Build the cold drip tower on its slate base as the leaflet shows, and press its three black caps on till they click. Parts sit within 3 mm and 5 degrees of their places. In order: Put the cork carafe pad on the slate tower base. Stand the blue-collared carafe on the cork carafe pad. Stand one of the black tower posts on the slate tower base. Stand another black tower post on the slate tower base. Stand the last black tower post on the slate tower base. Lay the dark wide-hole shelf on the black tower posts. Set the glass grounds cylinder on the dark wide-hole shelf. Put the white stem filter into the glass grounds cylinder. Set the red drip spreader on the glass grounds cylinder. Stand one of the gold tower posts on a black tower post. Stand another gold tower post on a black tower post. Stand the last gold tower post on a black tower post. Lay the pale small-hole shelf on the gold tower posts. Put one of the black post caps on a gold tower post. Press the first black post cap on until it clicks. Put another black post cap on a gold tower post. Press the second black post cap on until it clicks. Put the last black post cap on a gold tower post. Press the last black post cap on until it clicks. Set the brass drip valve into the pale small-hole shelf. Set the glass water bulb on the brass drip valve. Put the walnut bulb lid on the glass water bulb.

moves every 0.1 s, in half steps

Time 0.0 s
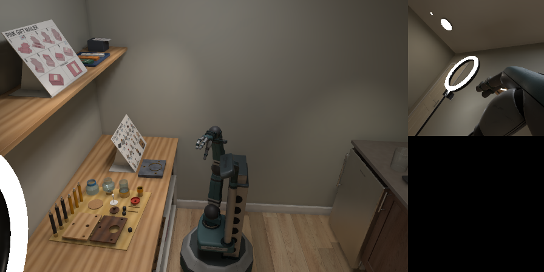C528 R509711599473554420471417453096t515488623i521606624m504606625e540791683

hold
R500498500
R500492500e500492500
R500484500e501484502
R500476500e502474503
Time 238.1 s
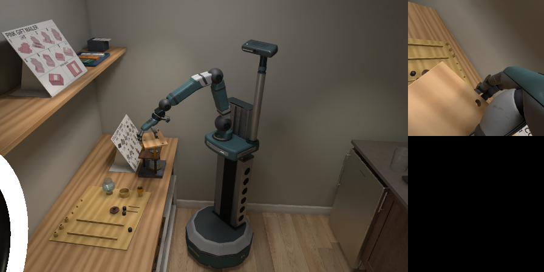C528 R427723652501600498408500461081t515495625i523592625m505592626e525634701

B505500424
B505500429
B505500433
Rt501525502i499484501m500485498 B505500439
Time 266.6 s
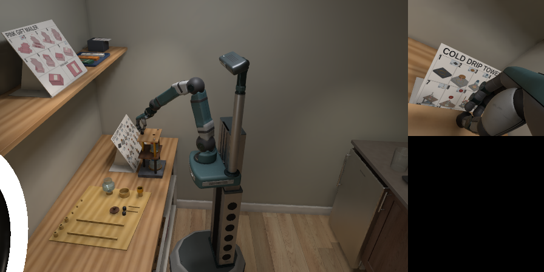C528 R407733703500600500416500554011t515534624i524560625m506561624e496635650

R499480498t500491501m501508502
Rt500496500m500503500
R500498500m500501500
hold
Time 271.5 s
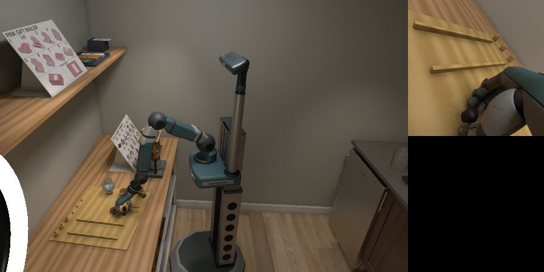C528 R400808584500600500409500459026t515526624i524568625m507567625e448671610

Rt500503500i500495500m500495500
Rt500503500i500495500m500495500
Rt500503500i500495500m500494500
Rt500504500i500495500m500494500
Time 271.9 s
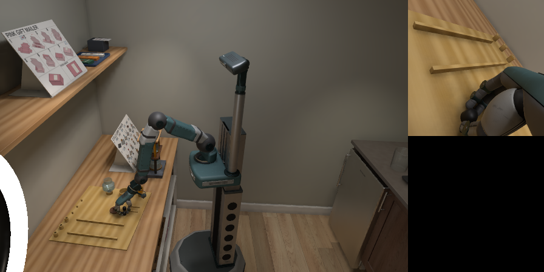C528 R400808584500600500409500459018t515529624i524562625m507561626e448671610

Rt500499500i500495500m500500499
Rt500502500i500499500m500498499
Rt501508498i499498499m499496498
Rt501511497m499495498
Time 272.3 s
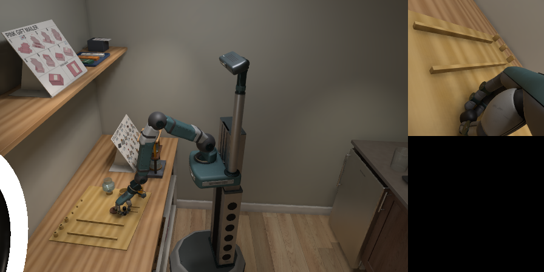C528 R400808584500600500409500459017t515528625i524560626m507560625e448671610

Rt501509498i499497499
Rt500509498i499495498m500495498
hold
hold
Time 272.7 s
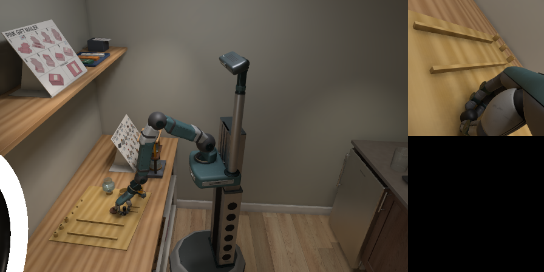C528 R400808584500600500409500459015t515529624i523559625m506559625e448671610

R500476500
R501452504500502500500
R507434530500506500500
R513428560500512500500
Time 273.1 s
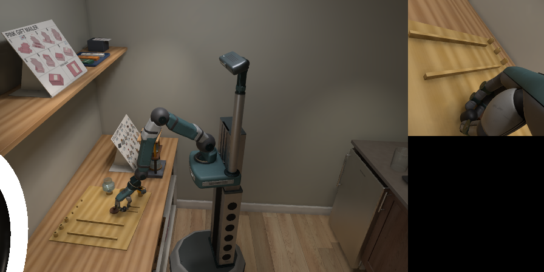C528 R400799586500600500408500461015t515529624i523559625m506559625e453664613

R517430580500516500500
R519432588500518500500t501511497
R519434588500520500500t501512497i499495499m500494499
R517434590502520499500m500494498
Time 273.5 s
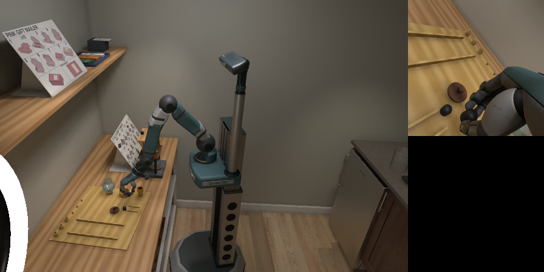C528 R404785603499600500404499473015t515530624i523560625m506559626e463650624

R520434593502520499500i499494498
R520434593502522499500
R518436591502522499500t500512497
R517434592502522499500
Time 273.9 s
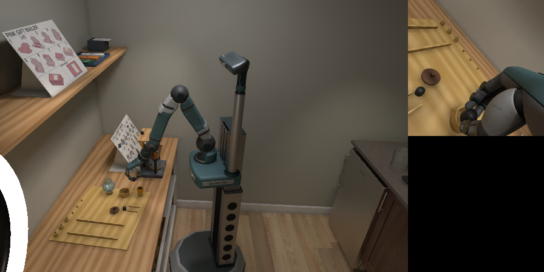C528 R409771622500600500401500488015t515530624i523559625m506559626e477640634

R518434594502524499500
R518434594502524499500
R518434594502524499500
R519434596502526499500
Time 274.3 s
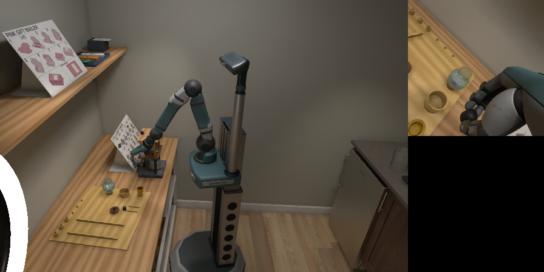C528 R413757640500600500400500505015t515530624i523559625m506559626e495634640

R519434596500526500500
R519434596502526499500
R519432596502526499500
R519434596502526499500
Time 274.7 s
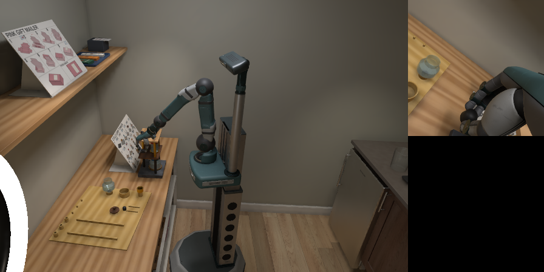C528 R417743659500600500403500524015t515530624i523559625m506559626e510632639

R522438599503526500500
R522444603503528500500
R522454609502528499500
R523464610502530499500
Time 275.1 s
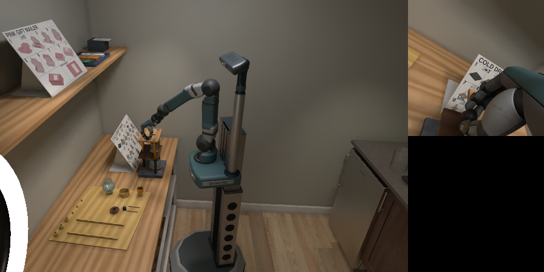C528 R421732676500600500409500541015t515530624i523559625m506559626e517632637

R525476614502530499500
R526484618502528499500
R526492618502528499500
R526498618502526499500
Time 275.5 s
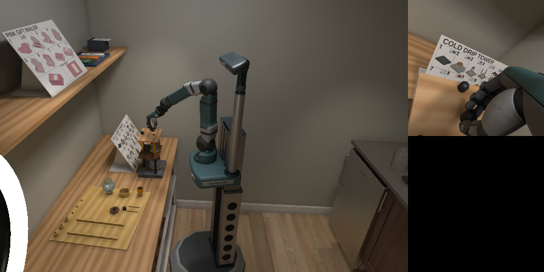C528 R426727698500600500419500559015t515530624i523559625m506559626e513632640

R526502611502524499500
R524506599503520500500
R519516568503514500500
R510524537
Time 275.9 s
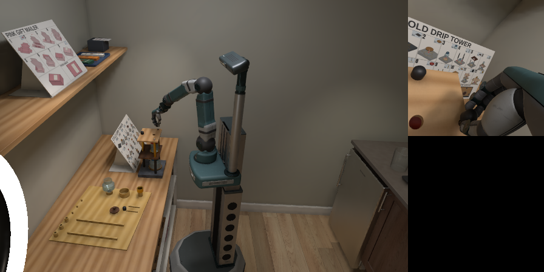C528 R430728719500600500430500571015t515530624i523559625m506559626e507632646

R505518516
R502508506500502500500
hold
R501500502
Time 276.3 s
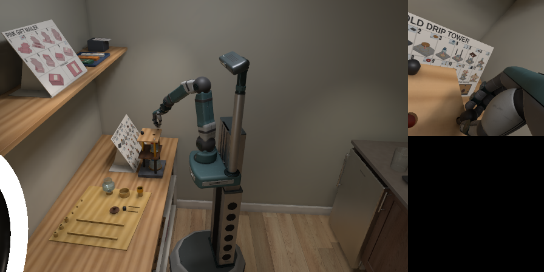C528 R431731721500600500431500573015t515530624i523559625m506559626e505633648

hold
hold
R498502501503498500500
R497504502506498501500
R497506502504498502500
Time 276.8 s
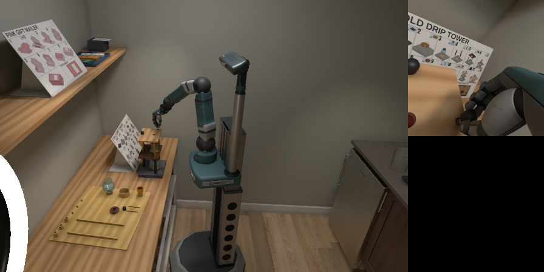C528 R431732722500600502430498572015t515530624i523559625m506559626e505633648

R498510501503498500500
R500512500
R500512500
R500512500
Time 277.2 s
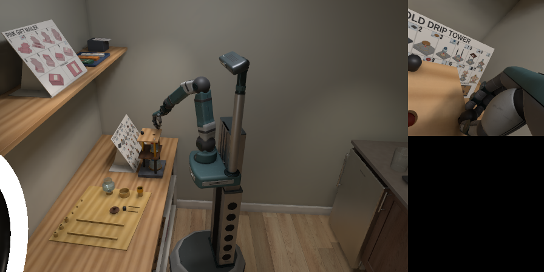C528 R431734722500600503430498571015t515530624i523559625m506559626e504633649

R500512500
R500512500
R500512500
R500508500
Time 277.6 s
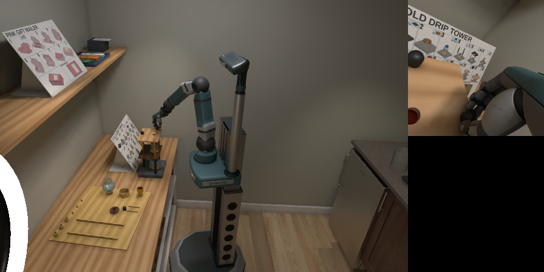C528 R431737722500600503430497571015t515530624i523559625m506559626e503633650

R500504500
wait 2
Rt500507498i500497499m500497499
Rt500501500i500499500m500499500
Rt500498500i500502500m500502500
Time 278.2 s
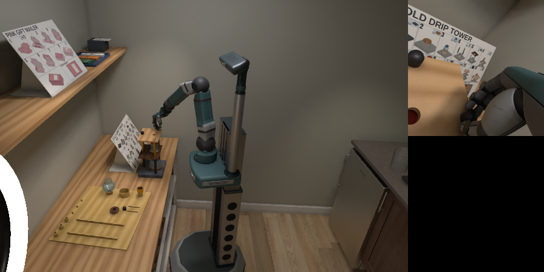C528 R431737722500600503430497571016t515529624i524560625m507560626e503633650

Rt500496500i500504500m500504500
hold
Rt500499500
Rt500502500i500502500m500503500
hold
R500498500
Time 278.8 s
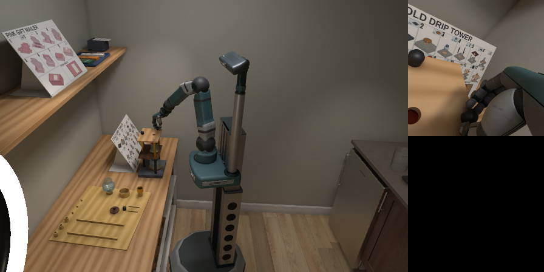C528 R431737722500600503430497571023t515527624i524564625m507565626e503633651

R500494500i500501500
R500486500
R502478499
R502474499t500506500i500495500m500494499
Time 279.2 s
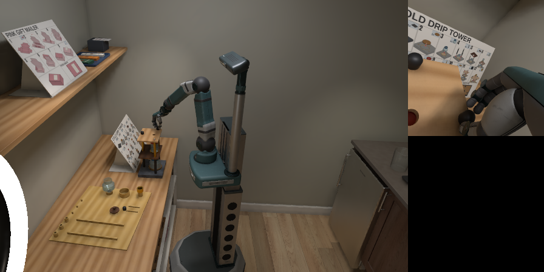C528 R431735722500600503430497571023t515528624i524565625m507566626e504633649

R502478499
R500488500t500505500i500495500m500494500
R500494500t500505500i500495500m500495500
Rt500504499i500498499m500499499
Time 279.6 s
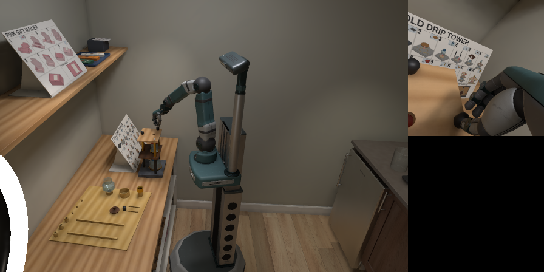C528 R431731722500600503430497571010t515534624i524559626m507558625e505633648

Rt502517494i498491497m499492496
Rt501504498i499498499m500498499
R500502500t501512495i499494498m499493498
Rt502514494i499492497m500493497
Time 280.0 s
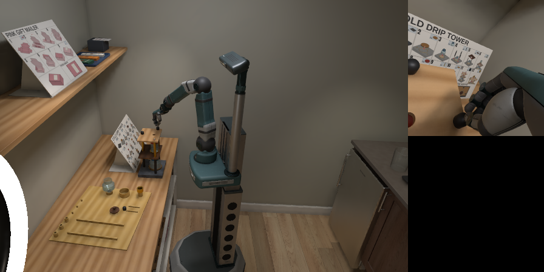C528 R431731722500600503430497571000t516544621i523554624m506553623e505633648

Rt503521490i498489496m499490495
R500502500t502516493i498491497m500493497
R500504500t499490504i501503502m500506503
R500506500i501504501
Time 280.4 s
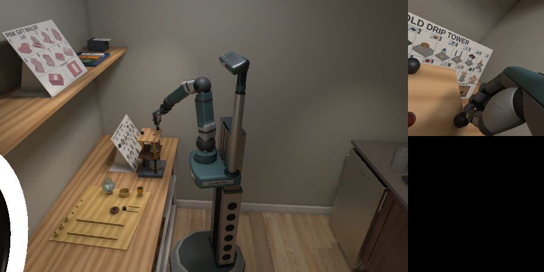C528 R431732722500600503430497571000t516546621i523554625m506552623e505633648

R500510500i501503501
R500516500
R500520500
R502526499i500499500m501500500
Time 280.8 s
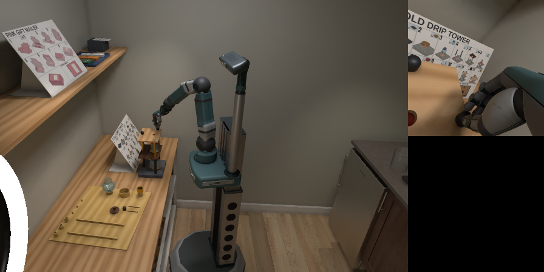C528 R431733722499600504430497571005t515538624i524557626m506558625e504633649

R500534497m501499500
R499536498m501498500
R499536498t500498501i499498499m500497499
hold
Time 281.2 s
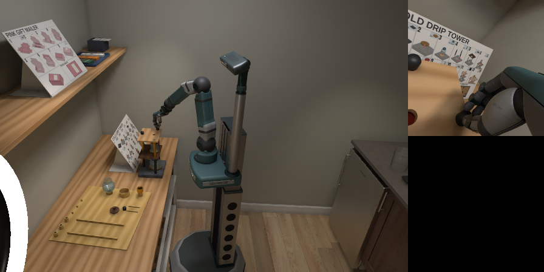C528 R431734722498600504430496571005t515538624i524558626m507559625e504633649

Rt500501500i499496499
Rt500504499i499495499m500496499
R498532497
R498526497
R499516498t501503500
R500506497t500499500i499499499m500499499
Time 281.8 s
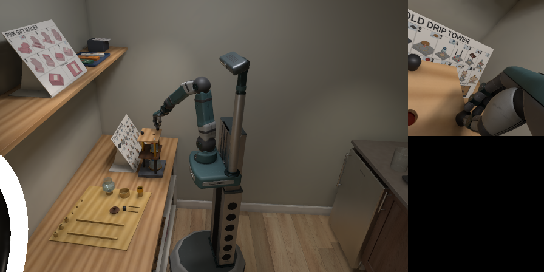C528 R431734722499600504430497571005t515539623i524557626m506559626e504633649

R499494498t500492501i500506500m500505500
R499484498t500490501i500508500m500507500
R499480498t500490501
Rt500495501
